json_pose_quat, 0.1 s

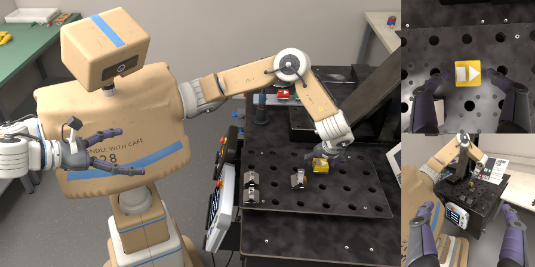R 289 -5 1324, -13 92 -37, 99 12 -6, 126, tips 0 -74 146, 0 74 147. L 230 636 984, -37 20 -91, 48 88 -1, 67, tips 0 42 146, 0 -41 147. Base. Camera 905 -41 1827, -74 26 -62, 37 93 -5
{"right": {"position": [0.289, -0.005, 1.324], "rotation": [0.437, -0.562, -0.606, -0.355], "gripper": 0.126, "thumb": [0.000, -0.074, 0.146], "index": [0.000, 0.074, 0.147]}, "left": {"position": [0.230, 0.636, 0.984], "rotation": [0.210, -0.242, -0.946, -0.051], "gripper": 0.067, "thumb": [0.000, 0.042, 0.146], "index": [0.000, -0.041, 0.147]}, "base": [0.000, 0.000, 0.000]}

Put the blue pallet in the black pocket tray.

{"left": {"position": [0.230, 0.636, 0.985], "index": [0.000, -0.042, 0.147]}}
